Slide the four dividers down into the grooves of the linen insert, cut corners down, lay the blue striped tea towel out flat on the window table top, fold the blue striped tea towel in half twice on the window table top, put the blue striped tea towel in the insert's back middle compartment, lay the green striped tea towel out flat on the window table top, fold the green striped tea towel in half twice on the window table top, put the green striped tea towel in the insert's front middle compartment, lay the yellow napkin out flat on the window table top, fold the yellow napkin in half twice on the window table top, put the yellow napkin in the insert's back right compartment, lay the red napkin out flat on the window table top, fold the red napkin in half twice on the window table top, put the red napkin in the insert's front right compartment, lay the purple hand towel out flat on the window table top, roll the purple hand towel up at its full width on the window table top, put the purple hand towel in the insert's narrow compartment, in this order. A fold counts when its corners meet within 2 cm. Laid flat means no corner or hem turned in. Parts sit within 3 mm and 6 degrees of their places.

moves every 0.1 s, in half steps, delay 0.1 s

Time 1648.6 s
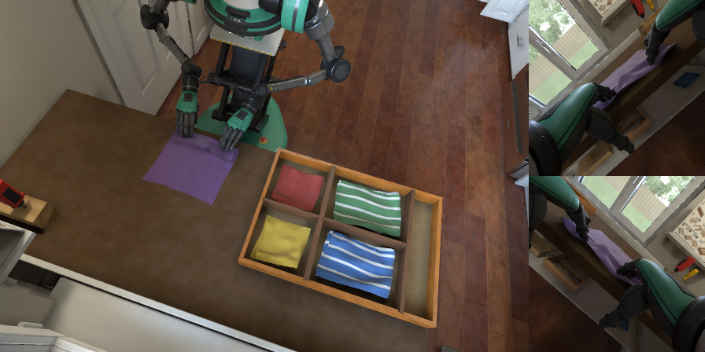C561 R456762446497590456494456410096t515488623i520600625m504606625r487607622l472604602e410726560 L492762433476590463550544575096t515512623i522394624m504393625r488393622l472396602e596726499

R504508516 L506508516
R506508516i501491502 L505510518i500499499m500505501
R505510518 L507510521
R505510518 L507512521
R507512519 L507512521
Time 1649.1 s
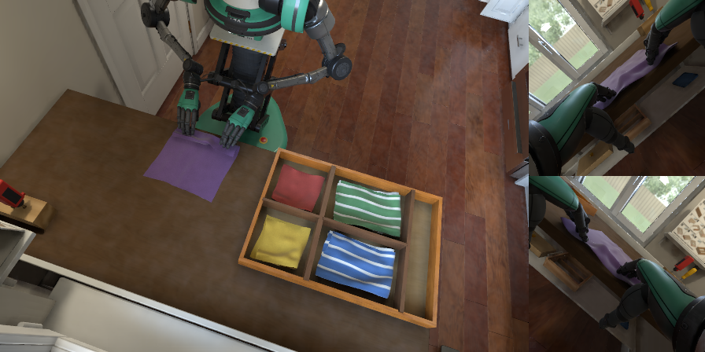C561 R457762450497590456494456411096t515488623i521602625m504607625r487607622l472604602e411725564 L493762437475589463550545574096t515512623i521394624m504392625r488393622l472396602e598725503

R507512519 L507512521
R507512519 L507514521505500497500m501507501
R505512518 L507514521i500499499
R504512516 L505514518m501508502
R502512513m499499500 L506514516m501509502
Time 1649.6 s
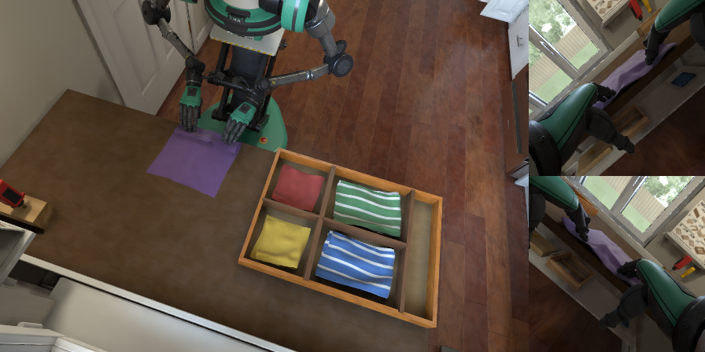C561 R458762453497589455494455411096t515488623i521603625m504607625r487607622l472604602e411724567 L494762441475589462549545574096t515512623i521393623m504391625r488393622l472396602e599724506

R504510509i501488503 L504512514m500510502
R502510507m499498500 L504512509m500511502
Rm500498500 Lm500512502
Li501500499
Lm501513502
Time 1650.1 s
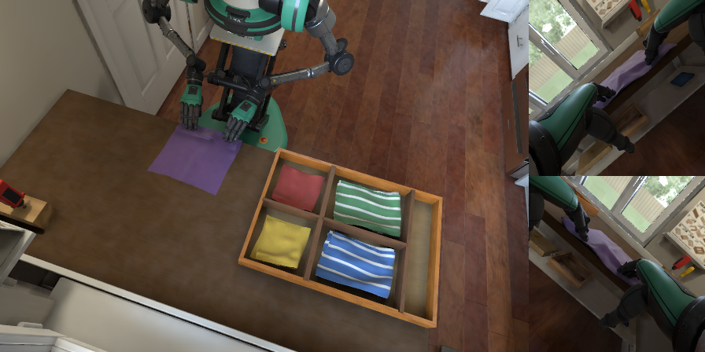C561 R459762455497589455494455411096t515488623i521604625m504607625r487607622l472604602e411724568 L495762443475589462549545574096t515512623i521393624m504392625r488393622l472396602e600724508

hold
Rm500498501 Lm501513502
Lm500514502
Li500499499
Lm500514503
Rm500497500
Li501498499m500514503
Lm500514502
Li501497498m500515502
hold
Rm501498501
Li500496498
hold
Li500496498m500516502
R501512502
Lm501516502
hold
Ri499488502m500498500 Li501496498
hold
Li500495497m500517502
Ri500488503
hold
Li501500500
Rm500498501 Li500502501
hold
Lm501517502
hold
Li500501501
hold
Li500502501m500517502
hold
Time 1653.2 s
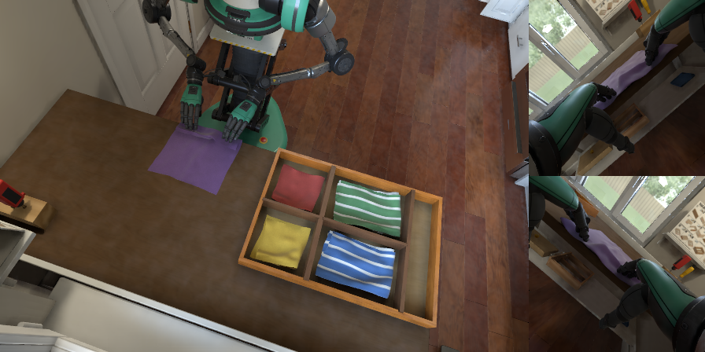C561 R459762455497589455494455411096t515488623i521603625m504606625r487607622l472604602e411724568 L495762443475589462549545574096t515513623i521394624m504393625r488393622l472396602e600724508

hold
hold
hold
Ri501488503
hold
hold
hold
hold
Rm500498500
hold
Li500502501
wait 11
Li500501500m501516502
hold
Lm501515502
hold
Li500499500
hold
Rm500499500 Lm500514501
Li500499500
Lm500514502
Lm500514502
hold
Lm500514502
hold
hold
L503516505i500501500
R501510502i500488502 L504516509
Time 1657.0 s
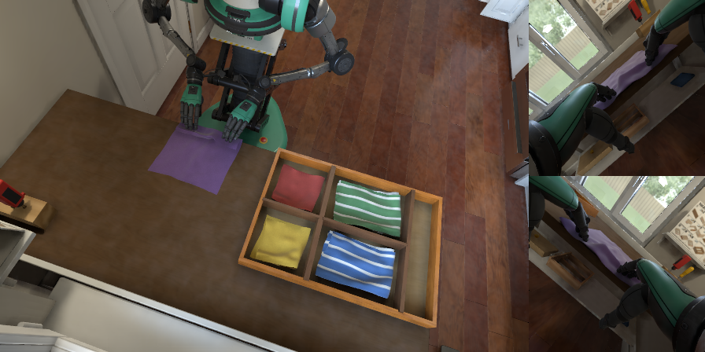C561 R459762455497589455494455411096t515488623i521603625m504606625r487607622l472604602e411724568 L495762443475589462549545574096t515513623i521394624m504394625r488393622l472396602e600724508

R501510504i500488503m500499501 L505516512m500514502
R502512507 L507516512m501514502
L505514512
R501510504 L504514509i500502501
hold
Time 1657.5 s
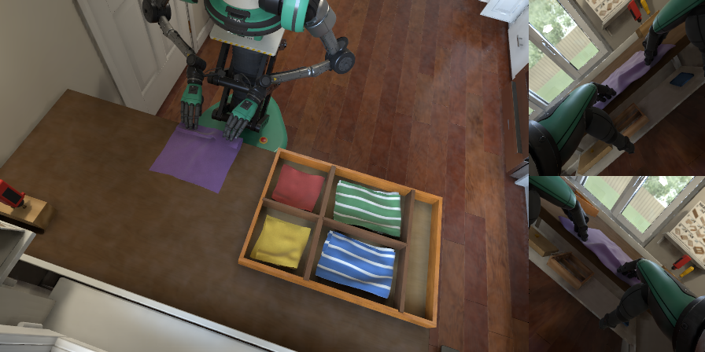C561 R459762456497589455494455411096t515488623i521604625m504608626r487607622l472604602e412723569 L496762445475589462549545574096t515512623i521393624m504393625r488393622l472396602e601723509

Rm500497500 Lm501515502
hold
Li500503500m501516502
Li500504501
Li500504501
Li500505502
Li499507502
Li499508502
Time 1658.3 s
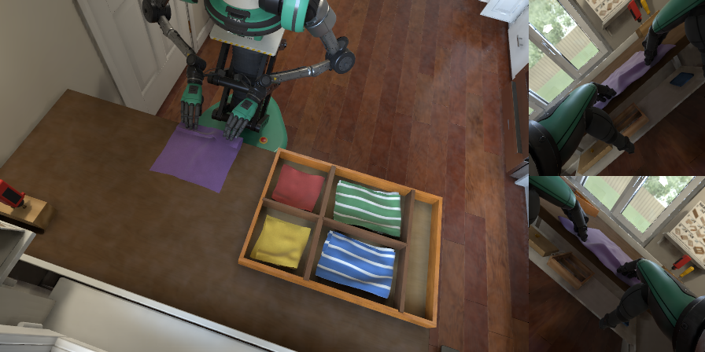C561 R459762456497589455494455411096t515488623i521604625m504606625r487607622l472604602e411723569 L496762445475589462549545574096t515512623i521395624m504394625r488393622l472396602e601723509

Li500509502
Li500509503
L503514505i500510503
R501498502 L501504504i500511503
R502484501 L499492502
R501484498 L499492502m500510501
Ri500495501m500501500 Lm500504500
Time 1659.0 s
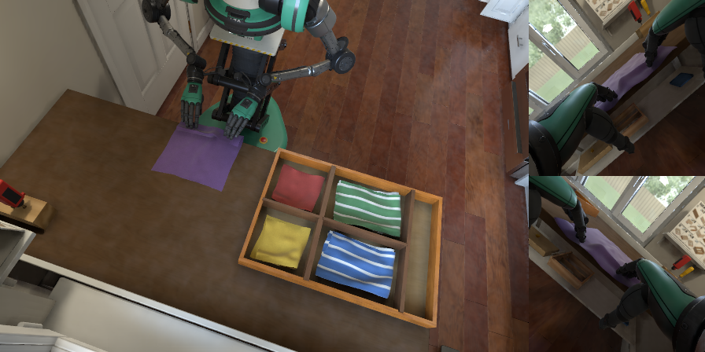C561 R459761456497590456494456410096t515488623i521597627m504605625r487607622l472604602e411723569 L495760445475589463549545575095t515513623i521403627m505402627r488393622l472396602e601723509

R500496500i500507498 Li500500499m499500500
Ri500512497 Li500498499m500497500
Ri500512497m500501500 Li500497499m500496500
Li500493499m500495499
Li500492498m500494499
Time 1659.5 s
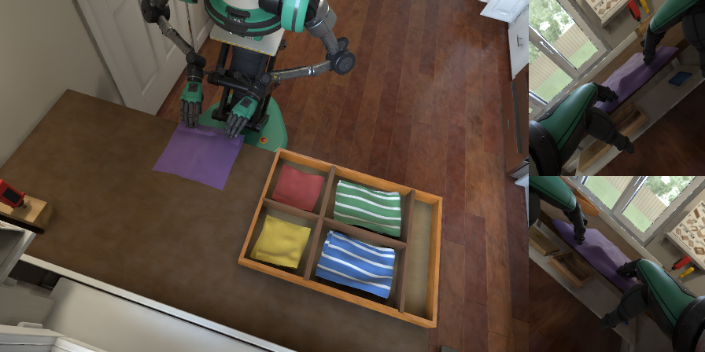C561 R459760456497590457494457410096t515488623i521604625m504606626r487607622l472604602e411723568 L496760446476590464550543575094t515512623i521404626m504402627r488393622l472396602e601723508

Li500493498m500494499
hold
Li500497499
Lm500499500
Li500499500
R500500500499498498500t500510502i500496501m500496500r500496500l500497502 L500498500499500502500t500496501i500509501m500504500r500504500l500503502
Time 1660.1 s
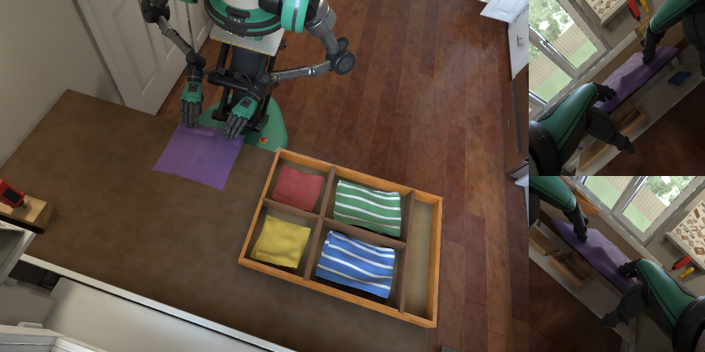C561 R459760456497590457494457410096t515488623i521606624m504606626r487607622l472604602e410723568 L496760446476590464550543575096t515513623i521394624m504394625r488393622l472396602e601723508

R498500499497498497500t500515502i500491502m500491500r500491500l501493504 L501498498498502506500t500491502i500515502m500510500r500510500l501507504
R497498497493498494500t500516501i500488501m500489500r500489500l501491504 L501498496497502510500t500488501i500514501m500512500r500511500l501509504
R495496495488496490500t500511500i500488500m500489500r500489500l501491504 L500498492498504514500t500487500i500512500m500512500r500511500l501509504
R495496495485494485500t500510500i500491500m500488500r500489500l500493503 L499496489497506518500t500490500i500511500m500512500r500511500l500507503
R494496492483494485500i500490500m500488500r500489500l500491502 L500494485496506522500t500489500i500509500m500512500r500511500l500509502
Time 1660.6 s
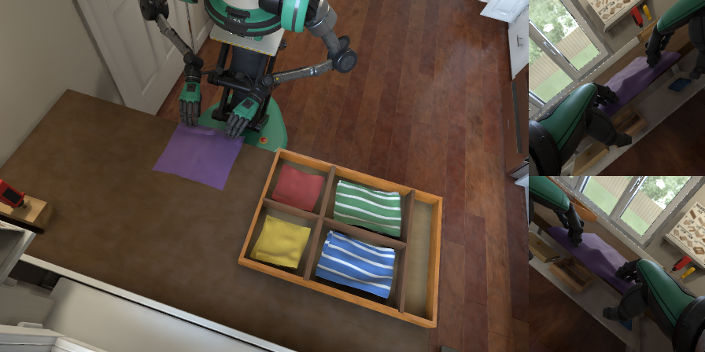C561 R459759455505587451494451413067t515508625i521589626m504590626r488590622l473593608e409721571 L495759444467587463548549573067t515496624i521415626m504411625r488409622l473407608e603721509

R492496491482494482500t500503500i500495500m500493500r500494500l500494501 L500494485495506524500t500495500i500504500m500505500r500511500l500508501
R493494490480492482500t500506500i500501500m500502500r500497500l500497500 L499492487495506526500t500496500i500502500m500505500r500505500l500505500
R494494490480492482500t500502500i500500499m500497500r500498500l500498500 L499492487495506526500t500497500r500504500l500504500
R495494488480494482500t500502500i500497500m500495500r500495500l500496500 L499494487495506526500t500496500i500501500
R495496488480494484500i500496500 L498494485495508526500t500500499r500502500l500503500
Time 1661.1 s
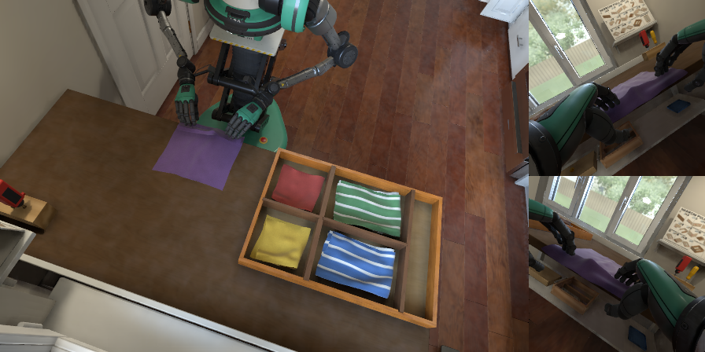C561 R458757452519577439491439421055t515514625i521584625m504583626r488583622l473585609e412720575 L494757441449577462540560569054t515489625i521420626m504420626r488419622l473417609e603721515

R494496486479494488500i500499500m500500499 L497494482491506524500t500496500i500504500m500502500r500507500l499507500
R492500483479494492500t500506499i500497499m500499499 L497496481488504520500t500499500i500501500m500501500r500500499l499500500
R492502483480498496500t500500499i500497500m500499500 L497502482486502513500i500499500r500498500
R496504486485500502500t500498500i500498500e615526497 L494502484486500506500l500496500e423524553
R497502489489500503500t500497500e581516492 L495502488489500503500
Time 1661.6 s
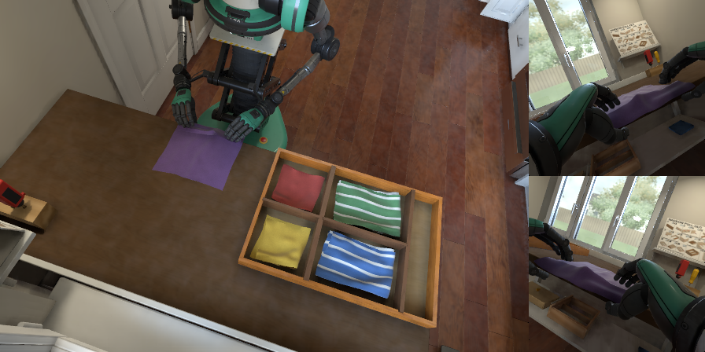C561 R456756448528563427489427433048t515516624i521580625m504580625r488580622l473582609e436728581 L493756436435564459532573561050t515486624i521421626m504421626r488421622l472419609e589727531

R498500493493500502500 L498500493493500502500t500499500
hold
hold
R500500500
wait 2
R501502498496500501500 L500502500496500501500
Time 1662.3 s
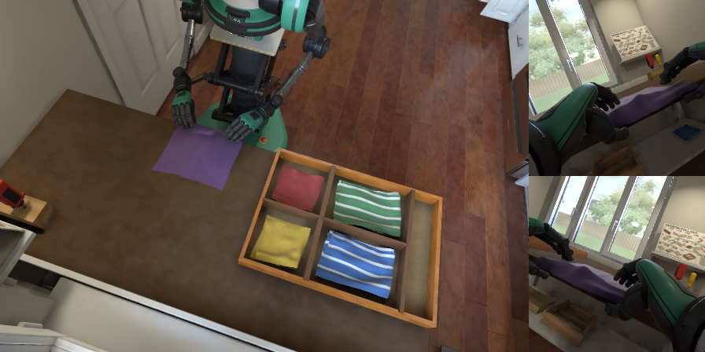C561 R456756446527560425490424436050t515514624i521579625m504579625r488580622l473582609e448730580 L493756435434561456531576558050t515486624i521421626m504421626r488420622l472418609e580729536

R501504498493500502500e533504495 L500504500493500502500
R502506499490500506500e540504493 L500506500488500505500
R502506499488500505500e541502489 L499506498486500504500
R501504496486500504500e537504486 L497506495486500504500e459504511
R500500494486500504500e528504483 L498502493486500504500e473506499
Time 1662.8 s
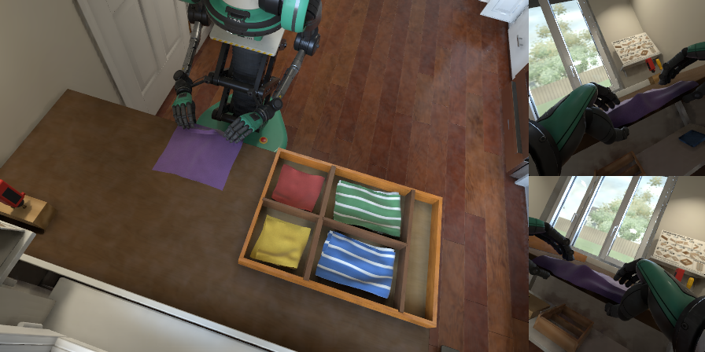C561 R456757446525555420492419442050t515514624i521579625m504579625r488580622l473582609e455731578 L492757435432555451529581551050t515486624i521421626m504421626r488420622l472418609e571730540

R498498493489500503500e514506487 L498500491488500505500e485506496
R498498493491500502500e503504490 Le491504493
L499500496498500501500
hold
hold
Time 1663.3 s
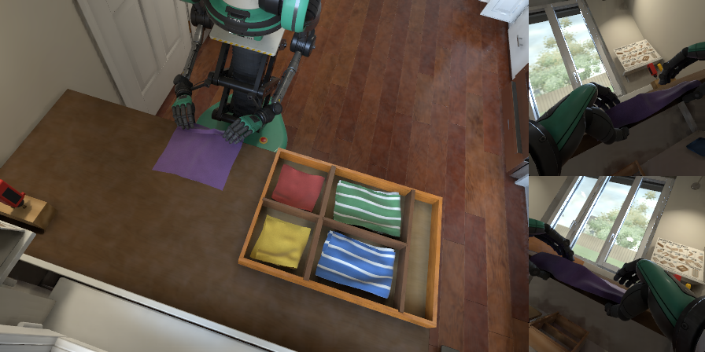C561 R456757444524549416494415448050t515514624i521579625m504579625r488580622l473582609e459732575 L492757433431549447527585545050t515486624i521421626m504421626r488420622l472418609e567731540

hold
hold
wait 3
R500498500502500501500t500505500i500495500m500495500r500495500l500495500 L501498502t500495500i500505500m500505500r500505500l500505500e513500498
Re483500508 L501496502502500499500e522498496
R501496502504500499500t500505500i500495500m500495500r500494500l500495500 L501496504505500497500t500495500i500506500m500505500r500505500l500505500e526496495
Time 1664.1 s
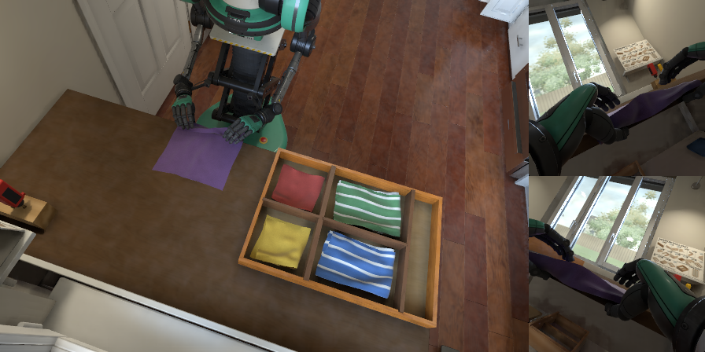C561 R456757444524550416494415448048t515515624i521578625m504578625r488578622l473581609e458732575 L492757433431549447527585545047t515485624i521422626m504422626r488421622l472419609e567732539

R501496504507500498500t500504500i500495500m500495500r500494500l500495500e471496513 L499496504507500498500t500496500i500506500m500505500r500506500l500505500e526496495
R501498504509502498500t500503500i500495500m500495500r500494500l500495500e469496514 L500496506507500498500t500496500i500506500m500505500r500506500l500505500e526496497
R501498504507502498500t500503500i500495500m500495500r500494500l500495500e470496512 L500494506507500498500t500496500i500506500m500506500r500506500l500505500e523496498
R501496504507500498500t500503500i500495500m500495500r500494500l500495500 L501494504507500498500t500496500i500506500m500506500r500506500l500505500e521494498
R503494505507500498500t500504500i500495500m500495500r500494499l500495500 L501494504505500497500t500496500i500506500m500506500r500506500l500505500e520494495
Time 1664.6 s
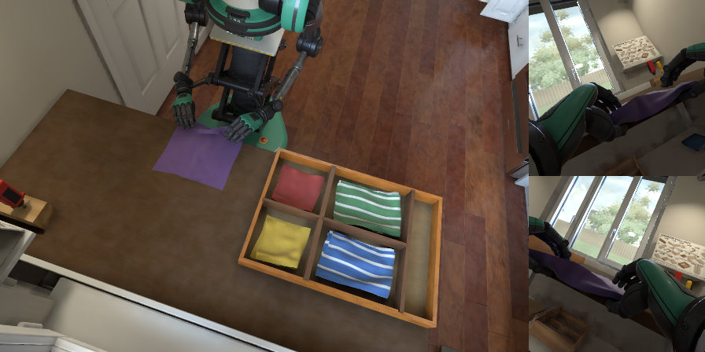C561 R456756445524554419493418443033t515522624i521569625m504569625r488568622l472572609e451731578 L492756434432554450528582550031t515478624i521432626m504431626r488431622l472428609e574731538

R501496504507500498500t500504500i500495500m500495500r500494499l500495500 L501498504505500497500t500495500i500507500m500506500r500506500l500505500
Rt500504500i500495500m500495500r500494500l500495500 L501498502t500495500i500507500m500506500r500506500l500505500
Rt500504500i500495500m500495500l500495500 L500498500502500499500t500495500i500507500m500506500r500506500l500505500
Rt499504500i500495500m500495500r500495500l500495500 Lt500495500i500507500m500506500r500506500l500505500
Rt499504500i500495500m500495500r500495500l500495500 Lt500495500i500507500m500506500r500506499l500505500
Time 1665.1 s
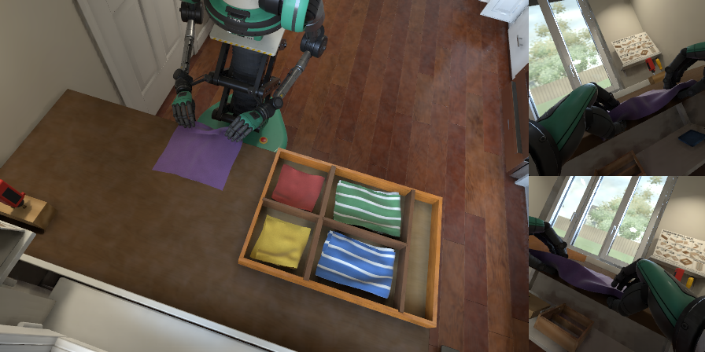C561 R456756446525557422492421440019t516527624i521561625m504561625r488559622l472564609e447730580 L492755435433557452530580553014t515471625i521442626m504441626r488441622l472436609e578730537

Rt500505500i500495500m500495500r500495500l500495500 Lt500495500i500507499m500506500r500506499l500505500
Rt500505500i500495500m500495500r500495500l500495500 Lt500495500i500507498m500506500r500506500l500505500
Rt500505500i500494500m500495500r500494500l500495500 Lt499494500m500506500l500505500
Rt500505500i500494500m500494500r500494500l500495500 Lt499494500m500505499r500505500l500506500
Rt500505500i500494499m500494500l501495500 Lt500492499l500506500
